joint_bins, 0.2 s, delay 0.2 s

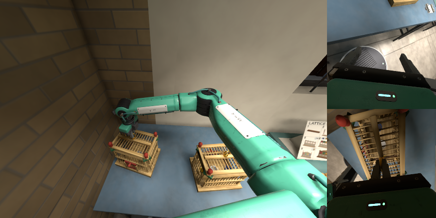R joints 85 5 -96 85 -95 82 -162, 554 97 280, 1 1 -100, 88 -47 1, 6. L joints -45 31 -43 131 4 -36 3, 114 16 88, 30 -67 -69, -70 -64 32, 110. Torso joints 771. Base. Head -10 40. Camera 137 -13 812, 75 -13 -65, -17 -98 0

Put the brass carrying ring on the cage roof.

127 128 127 127 127 127 128 0 128 128 128 128 128 128 128 255 128 128 128 128 128 128
